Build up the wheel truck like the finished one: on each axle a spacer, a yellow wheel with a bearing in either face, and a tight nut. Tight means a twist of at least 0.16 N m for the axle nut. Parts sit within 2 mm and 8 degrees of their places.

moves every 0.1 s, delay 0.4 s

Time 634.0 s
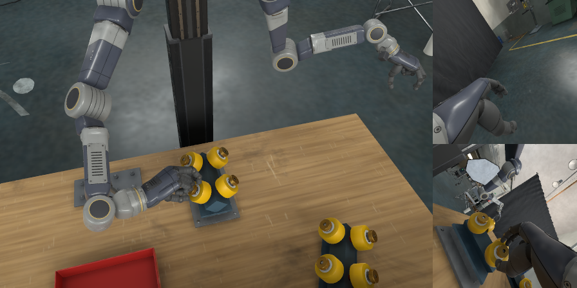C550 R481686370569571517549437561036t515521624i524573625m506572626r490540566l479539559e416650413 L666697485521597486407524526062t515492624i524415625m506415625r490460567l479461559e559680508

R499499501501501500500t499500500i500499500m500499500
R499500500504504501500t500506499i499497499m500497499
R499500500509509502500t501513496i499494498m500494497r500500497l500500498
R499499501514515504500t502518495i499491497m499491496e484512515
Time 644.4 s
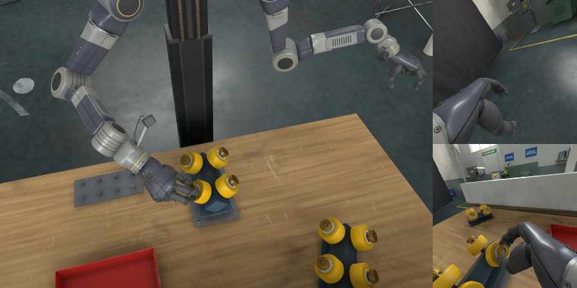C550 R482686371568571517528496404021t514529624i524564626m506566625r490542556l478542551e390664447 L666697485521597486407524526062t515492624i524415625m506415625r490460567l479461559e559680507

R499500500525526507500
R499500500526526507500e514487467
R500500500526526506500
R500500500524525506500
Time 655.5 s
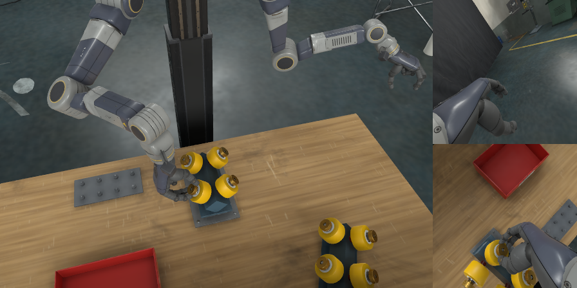C550 R482686371568571518437569465018t514530624i524565625m504561624r490543556l478542551e404650418 L666697485521597486407524526062t515492624i524415625m506415625r490460567l479461559e559679507

Rt504510498i499494499m500497499
Rt500499500i500501500m499500500
Rt500498500i499502500m499502500
Rt501498500i500504500m499503500
Rt501498500i500505500m500505500
Rt502493500i500507500m501511501r500500503l500500503
Rt502493500i500503500r500499504l500499503
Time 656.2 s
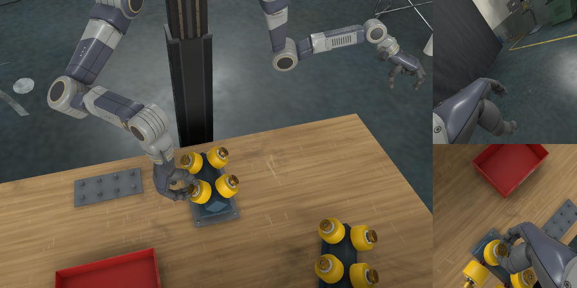C550 R482686371568571518437570466020t514528624i523566626m505561624r490543556l478542551e404650418 L666697485521597486407524526062t515492624i524415625m506415625r490460567l479461559e559679507

Rt501495500m501506501r500498507l501498506
Rt500499500l501498504
R499499501499499500500t500501500m501500500r500500503l500500503
R499499501496496499500m501500500r500500502l500500502
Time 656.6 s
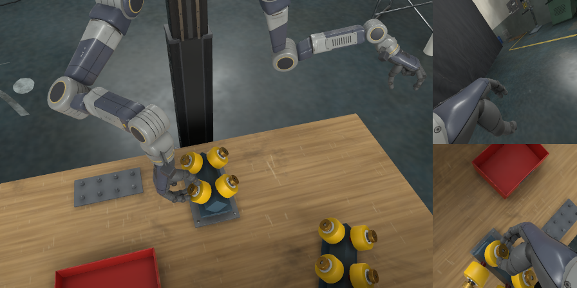C550 R482686371568571518437570466030t514524624i523572626m505567624r490543557l478541552e404650417 L666697485521597486407524526062t515492624i524415625m506415625r490460567l479461559e559680507

R500500500493493498500r500500502
R499500500487487496500e488504510
R498499501481480495500l500500501
R498499501476475494500r500499501
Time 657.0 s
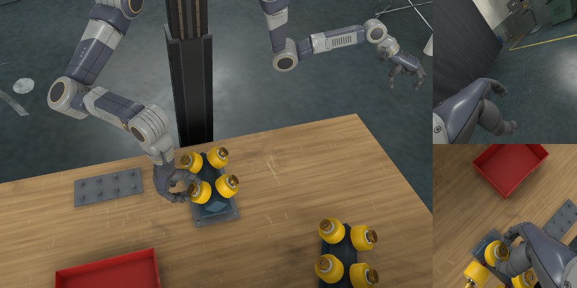C550 R482686371568571518437569464038t515520624i523573626m506573625r490541563l479540557e403650418 L666697485521597486407524526062t515492624i524415625m506415625r490460567l479461559e559680507

R499499501473473493500e480514531
R499499501474474493500
R499500501478478494500
R499500501484484496500
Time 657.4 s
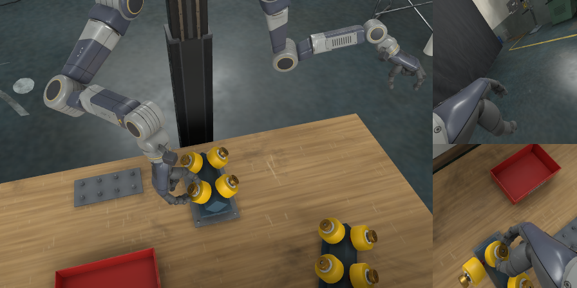C550 R482686370568571518454561435037t515520624i523573626m506573625r490541565l479540559e396654426 L666697485521597486407524526062t515492624i524415625m506415625r490460567l479461559e559680508

R499500501490490497500
hold
R499500501499499500500
hold
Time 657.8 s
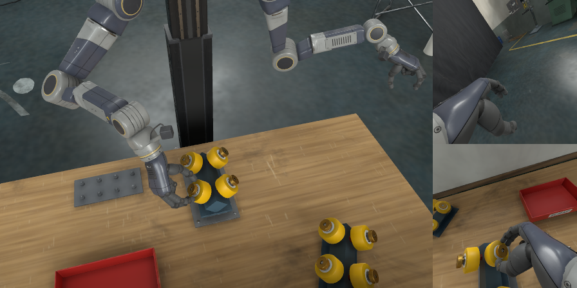C550 R481686371568571517488534407037t515520624i523573626m506573625r490540566l478540559e390659437 L666697485521597486407524526062t515492624i524415625m506415625r490460567l479461559e559680508

Rt500505500i500495500m500496500
hold
Rt500505500i500494500m500496500
Rt500504500i500494500m500496500
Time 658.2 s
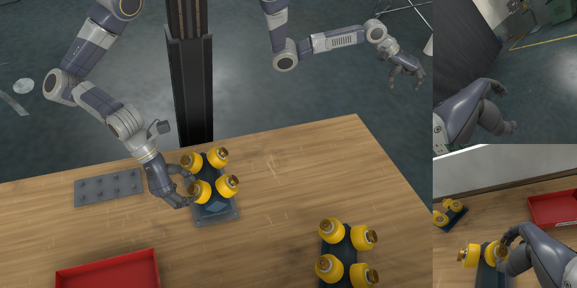C550 R481686371568571517495528404037t515520624i523573626m506573625r490540566l478540559e390659439 L666697485521597486407524526062t515492624i524415625m506415625r490460567l479461559e559680507

Rt500504500i500494500m500496500
Rt500504500i500499499m500496500
R500499501501501500500t500499500i500500499m500496500e499497496
R500499501504504501500m500496500
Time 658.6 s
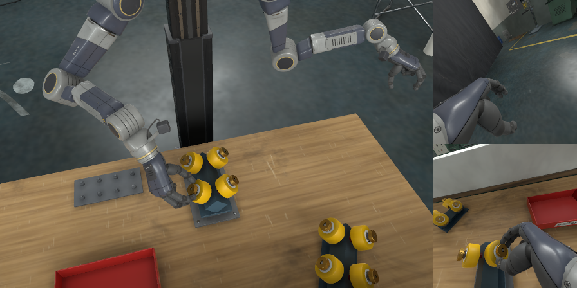C550 R481686371568571517494529404028t515525624i523568626m506569625r490540566l478540559e390659439 L666697485521597486407524526062t515492624i524415625m506415625r490460567l479461559e559680507

R499499501507507501500t500507498i500496499m500498499
R500499501508508502500t501520495i499490498m499493497r500501498l501500498
R500499501508509502500t502521494i499489497m499492496r500500497
R499500501509510502500t503523493i498489497m499490496l501500497
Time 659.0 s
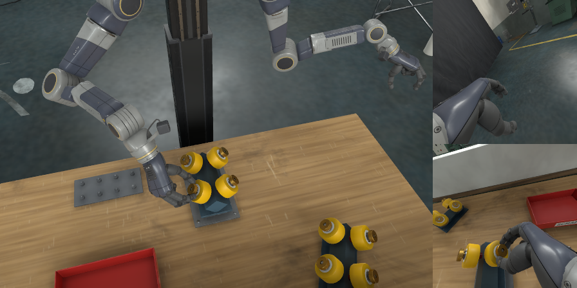C550 R481686370568571517493530405025t515526625i524567625m506565625r490540566l478540559e390658437 L666697485521597486407524526062t515492624i524415625m506415625r490460567l479461559e559680507

R499500501509510502500t505523492i498488496m500489495r500500497
R499500500509509503500t506525492i498487496r500500497l500500498
R499500500509508503500t507528490i497486495m500487494l500500498
R499500501508508502500t508531488i497485495m499486494r500500497l500500498e504493489
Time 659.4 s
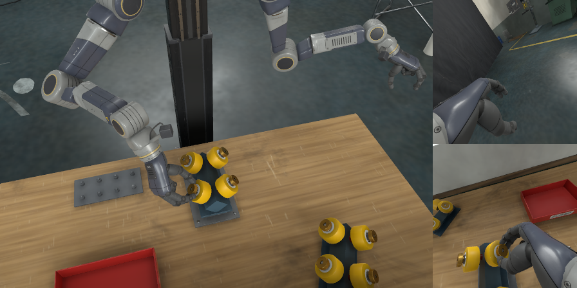C550 R481686371568571517480541411021t513528624i524565625m506564625r490540564l479540557e392657434 L666697485521597486407524526062t515492624i524415625m506415625r490460567l479461559e559680507

R499500501505506501500t509532487i497484495m499485494l500501498
Rt511532487r500501497l500501498
Rt512532487l500501498
R498500501501500500500
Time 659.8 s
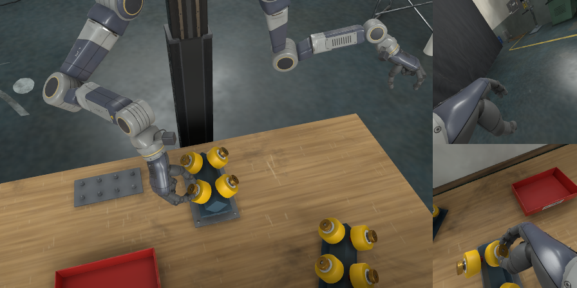C550 R482686371568571518468551420020t511529624i525564625m506564625r490540561l479540555e394656430 L666697485521597486407524526062t515492624i524415625m506415625r490460567l479461559e559680507

Rt512532487i496484494m500486493r500501498l500501498
hold
hold
R499500500503503501500t513539481i495480492m500483492r499502499
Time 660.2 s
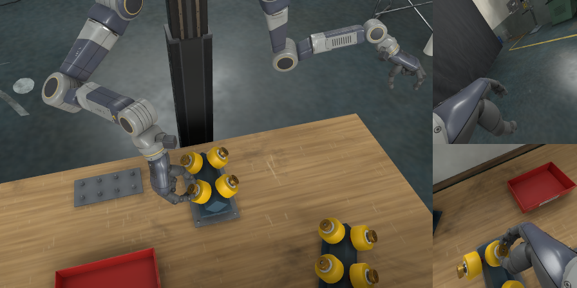C550 R482686371568571517463553424018t510530624i525563625m505563625r490541558l479541553e395655428 L666697485521597486407524526062t515492624i524415625m506415625r490460567l479461559e559680507

R499500500506506502500t514541479i495478491m500482491
R499499500507508502500
R499499500507508502500t515541479
hold
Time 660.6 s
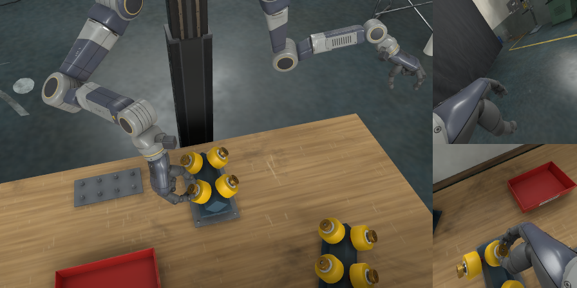C550 R482686371568571518462555426018t511529624i525563625m506563624r490542556l478542551e395655427 L666697485521597486407524526062t515492624i524415625m506415625r490460567l479461559e559680507

R499499500502502500500t517541478i494478490m498481490
hold
Rt518541478m497480490
hold
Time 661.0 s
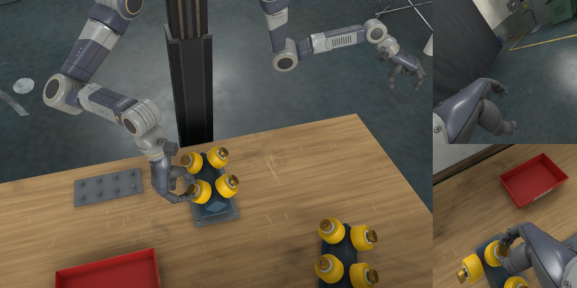C550 R482686371568571518454560434018t509530623i527562625m508563625r490543556l478542551e397653425 L666697485521597486407524526062t515492624i524415625m506415625r490460567l479461559e559680507

Rt519541478i492478490
hold
hold
Rt515532486i499480493m500489495
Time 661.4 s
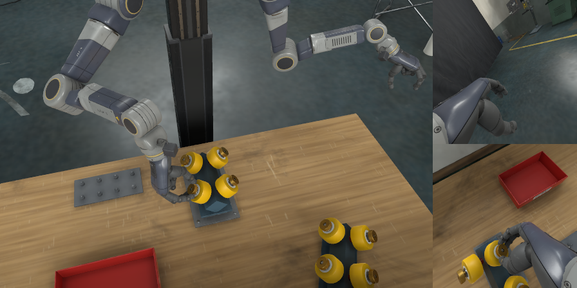C550 R482686371568571518454560435017t510530623i528562625m507563625r490543556l478542551e397653425 L666697485521597486407524526062t515492624i524415625m506415625r490460567l479461559e559680507

Rt503512497i502491498m500499500
Rt496499500i502500500m500506502
Rt496498500i501501500m500508502
Rt498497500i502503500m500508502
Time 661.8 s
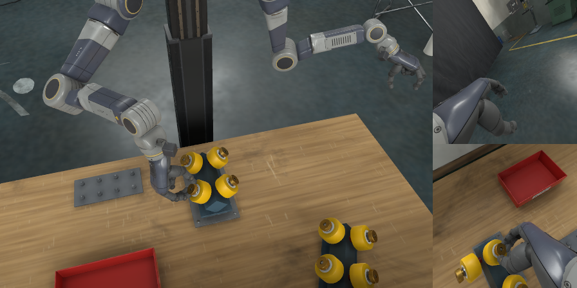C550 R481687372568571518454560435015t515530624i519565625m505555622r490543556l478542551e397654425 L665697486521597486407524526062t515492624i524415625m506415625r490460567l479461559e559680507

Rt500497499i502504499m500506500
Rt503488500i501511500m501514501r500498504l500498504
Rt505488500i501508500m501514501r500499504l500499503
Rt504492500m501509501r500498507l501498506
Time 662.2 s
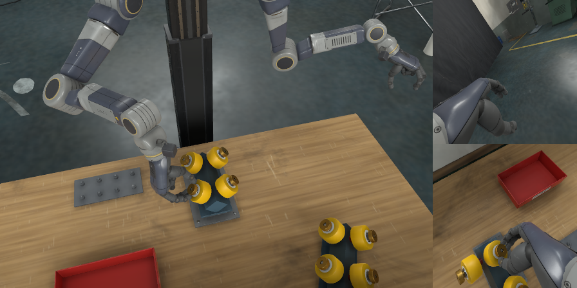C550 R481686370568571518453560435023t510526624i522567626m505563624r490543556l478542551e397653424 L666697485521597486407524526062t515492624i524415625m506415625r490460567l479461559e559680507

Rt502499500l501500503
Rt501502500r500500504l500500503
Rr500500502l500500502
Rr500500502
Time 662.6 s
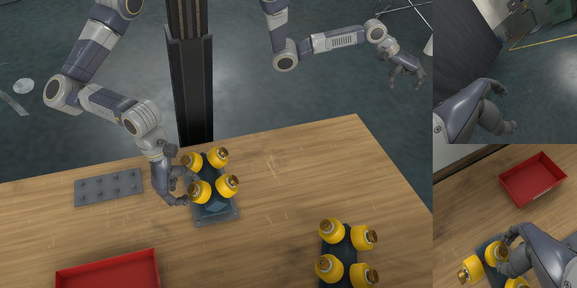C550 R482686370568571518454560435046t514515624i524576625m506577625r490541560l478540554e397653424 L666697485521597486407524526062t515492624i524415625m506415625r490460567l479461559e559680507

hold
Rr500500502l500500501
hold
hold
hold
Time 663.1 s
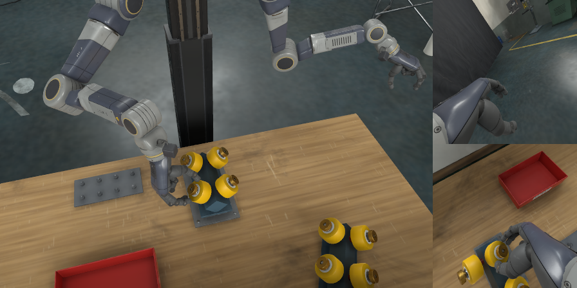C550 R482686370568571518454560435044t515517624i524576625m506577625r490541566l478540558e397653424 L666697485521597486407524526062t515492624i524415625m506415625r490460567l479461559e559680507

Rl501499501
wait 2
R499499501498497499500t500503500i500498500m500499500
R499499501495495499500t501510499i499495499m500495499r500500498l500501498
R499500501491491498500t500504500i500498500m500498500r500499500l500500499
R500500501489488497500t500499500i500501500l500500501
R499499501490490497500m500502501r500500501l500500501
R499499501493494498500i500501500
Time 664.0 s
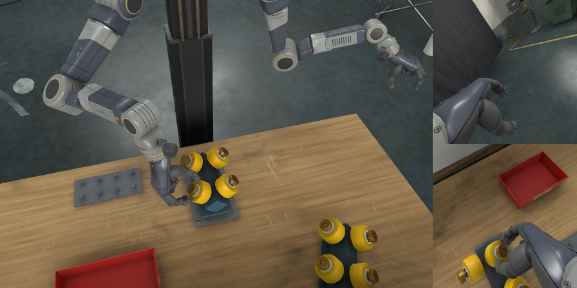C550 R482686370568571518455560434044t515517624i524576625m506576625r490541566l479539560e397653425 L666697485521597486407524526062t515492624i524415625m506415625r490460567l479461559e559680508

Re496499502
hold
R499499500500500500500
Rt500503501i500496500m500496500
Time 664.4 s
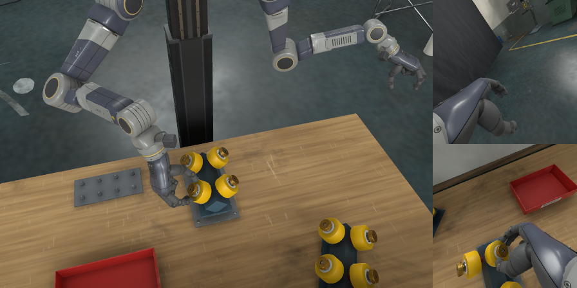C550 R482686371568571518469550419040t515520624i524575625m506575625r490540566l479539560e394656430 L666697485521597486407524526062t515492624i524415625m506415625r490460567l479461559e559680508

Rt500504501m500495500
Rt500504500i500496500m500495500
Rt500505500i500496500m500495500
Rt500505500i500496500m500495500
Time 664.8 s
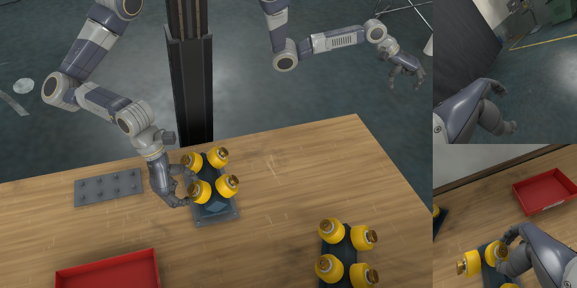C550 R482686370568571517470549418041t515519624i524575625m506575625r490540566l479539560e393656430 L666697485521597486407524526062t515492624i524415625m506415625r490460567l479461559e559680507

Ri500496500m500495500
Rt500505500i500496500m500495500
Rt500500499i500496500m500495500
Ri500496500m500500499
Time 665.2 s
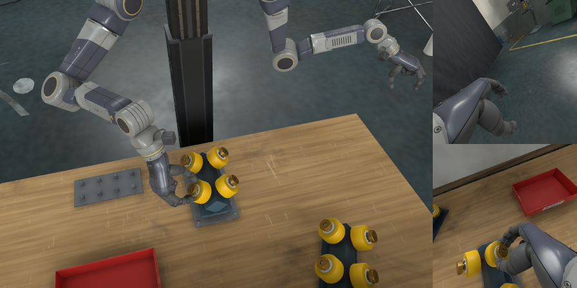C550 R482686370568571517470549418030t515524624i524570625m506569625r490540566l479539560e393656430 L666697485521597486407524526062t515492624i524415625m506415625r490460567l479461559e559680507

R500500501503503500500t500508498i500498499m500496498
R500500501506506501500t502524493i499492497m500490495r500500497l500500498
R499499501508508502500t504536487i498486495m500483493
R499499501510510503500t504529490i498488496m500486494r500500497l501500497
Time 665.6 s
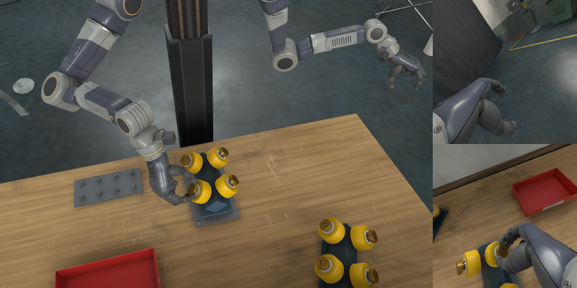C550 R481686370568571517470549418024t515525624i524565625m506565626r490540566l479539560e393656430 L666697485521597486407524526062t515492624i524415625m506415625r490460567l479461559e559680507

R499500501511512503500t505529489i498487496m499485494r500500497
R499500500511512503500t507532487i497485495m498482492l501501498
R499500501511511503500t510536484i497484494m498481491r500500497l500500498
R499500501511511503500t512537483i496484494m499480491r500500497l500500498
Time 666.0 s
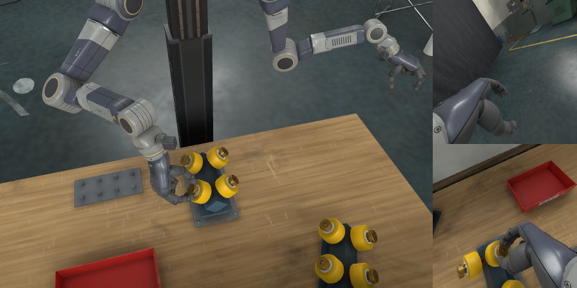C550 R482686371568571518459557429020t512529624i524564625m507565625r490540563l479539557e396654426 L666697485521597486407524526062t515492624i524415625m506415625r490460567l479461559e559680508

R499500500510510503500t513537483l500500498
R499500500508507502500i496483494r500501497l500501498e506493491
R499500500504504501500
hold
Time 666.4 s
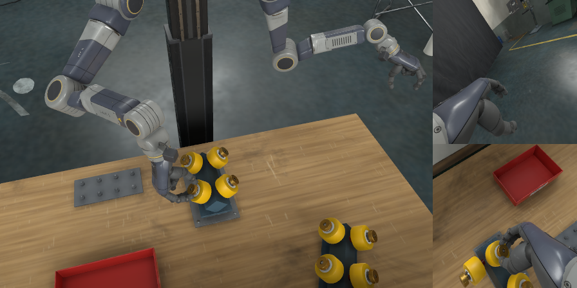C550 R482686370568571518445565447018t510530624i525563625m504563625r490540560l479540555e401652421 L666697485521597486407524526062t515492624i524415625m506415625r490460567l479461559e559680507

Rt516537483i497483493r500501498l500501498
hold
hold
Rt509520494i498491497m501491496
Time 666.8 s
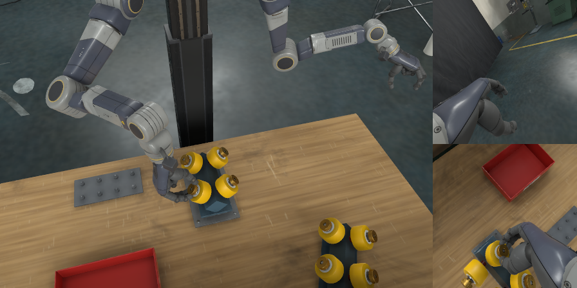C550 R482686370568571518441567456018t509530623i524563625m504563625r490541557l478541552e402650419 L666697485521597486407524526062t515492624i524415625m506415625r490460567l479461559e559680507

Rt499500500i499500500m500500501r500500501l500499501
Rt500499500i500502500m500501500
Rt500498500i500503500m499503500
Rt501498499i500504500m499504499
Rt503492500i500508501m500508500r500500502l501500502
Rt506488500i500510501m501510500
Rt505491500i500507500m502508500r500499506l501499505
Rt504496501m502504500
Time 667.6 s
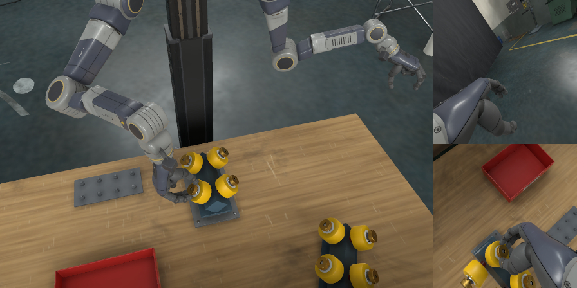C550 R482686370568571518441568456024t508527624i524566625m504566625r490542557l478541552e402650419 L666697485521597486407524526062t515492624i524415625m506415625r490460567l479461559e559680507

Rt502500501r500500504l500500503
Rr500500502l500500502
Rt501501500r500500502l500500502
hold
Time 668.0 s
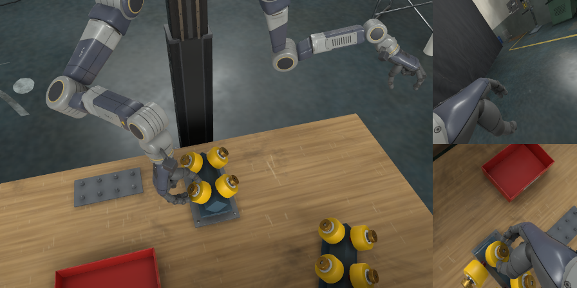C550 R482686370568571518441568456044t513516624i524575625m505576625r490541561l479540555e402650419 L666697485521597486407524526062t515492624i524415625m506415625r490460567l479461559e559680507

Rr500500502
hold
R498498500
R495494500
R491491499i499501500
R488489497
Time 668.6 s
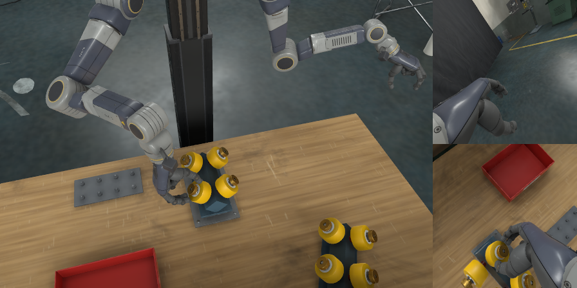C550 R482686370568571518441568456043t515517624i524575625m506576625r490541566l479540559e402650419 L666697485521597486407524526062t515492624i524415625m506415625r490460567l479461559e559680507

R485486497t500498500i500502500m500502500
R482483498
R478481500t500497500i500503500m500504500
R474479501e484491504
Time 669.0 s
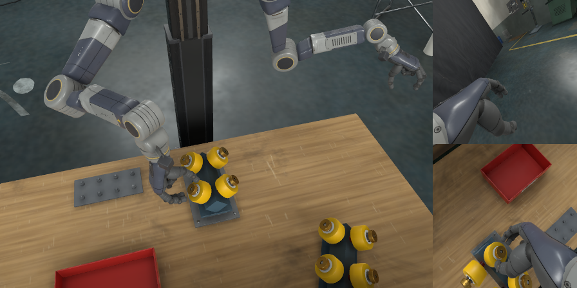C550 R479683369568571518441567456044t515517624i524576625m506576625r490541566l479540559e401649419 L666697485521597486407524526062t515492624i524415625m506415625r490460567l479461559e559680507

R470477502t500496500i500504500m500504500
R466477504
R465478506t500495500i500505500m500504500
R468480508t500497500e480490512
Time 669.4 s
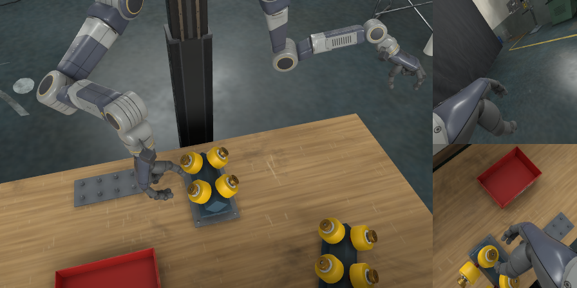C550 R469675368568571518441567456049t515515624i524579625m506580625r490541566l479540559e395646420 L666697485521597486407524526062t515492624i524415625m506415625r490460567l479461559e559680508

R471483508t500497500i500504500m500503500e480486511
R475486507t500498500e482486511
R479489506e483485510
R483491506e485487509
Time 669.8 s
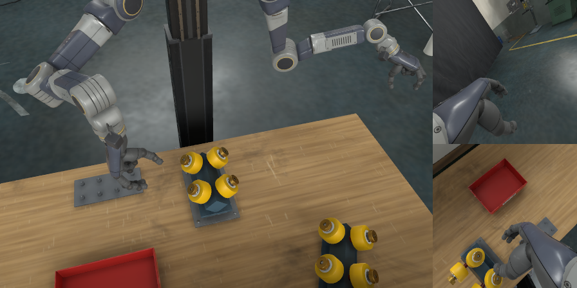C550 R455665371568571518441567456058t515510624i524584625m506584625r490541566l479540559e386643425 L666697485521597486407524526062t515492624i524415625m506415625r490460567l479461559e559680508

R487492505
R491493504e492491505
R494495503
hold
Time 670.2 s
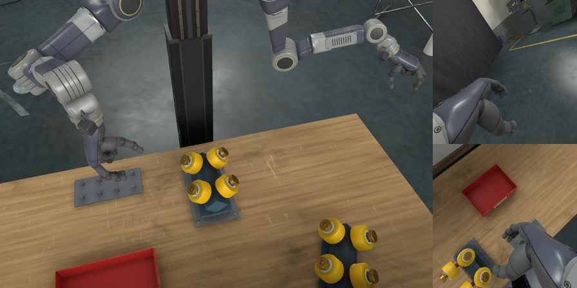C550 R446660373568571518441567456062t515509624i524586625m506585625r490541566l479540559e380638429 L666697485521597486407524526062t515492624i524415625m506415625r490460567l479461559e559679507

hold
hold
L497496500
L494492498
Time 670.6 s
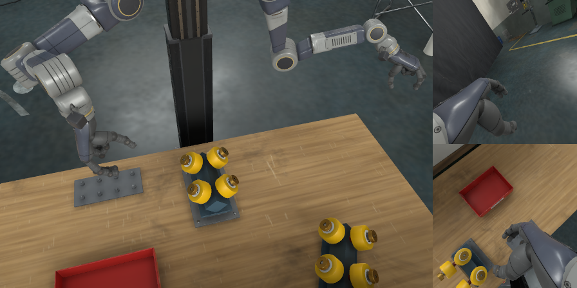C550 R443658374568571518441568456062t515508624i524586625m506585625r490541566l479540559e376634432 L666697485521597486407524526062t515492624i524415625m506415625r490460567l479461559e559680507

L491488497500501501500
L487485495t500499500m500501500
L483483492499503502500
L479483490498505504500t500498500i500501500m500500501
L474482488498506506500t500499500m500501500
